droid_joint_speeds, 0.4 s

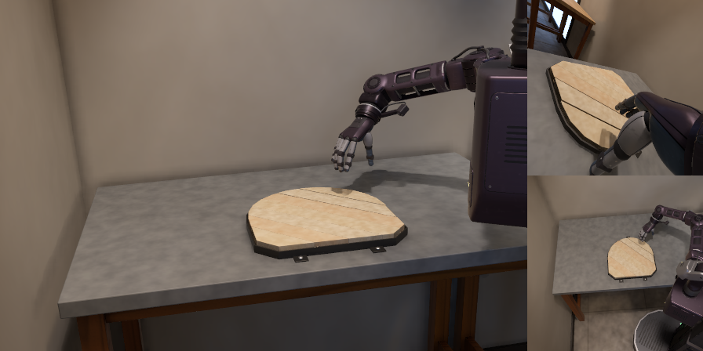R joints 96 83 -110 76 139 -72 -84, 405 -415 93, -3 13 -99, 43 90 11, 81, tips 12 -11 103, 18 88 105, 3 90 106, -11 90 102, -23 88 86. Torso joints 654. Base. Camera 78 899 527, 38 -87 -32, -92 -39 -5

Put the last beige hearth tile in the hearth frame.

[0.18, 0.68, 0.36, 0.45, -0.54, -0.09, 0.79, 0.00, 0.000, 0.000, 0.000, 0.000, 0.000, 0.000, 0.000, 0.000, 0.000, 0.000, 0.000, 0.000, 0.000, 0.000, 0.000, 0.000, 0.000, 0.000, 0.000]
